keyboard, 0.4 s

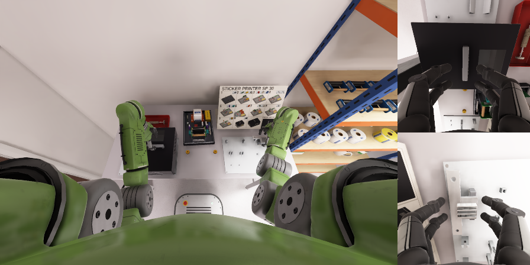R 432 776 397, -1 100 0, 0 0 -100, 68, tips 18 -42 146, 18 42 147, -18 42 147, -18 -42 147. L -252 640 309, 0 100 0, 0 0 100, 46, tips 18 31 147, 18 -31 147, -18 -31 146, -18 31 147. Base. Head 0 60. Camera 827, 0 87 50, 100 0 0

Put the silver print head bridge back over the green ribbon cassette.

R> f5
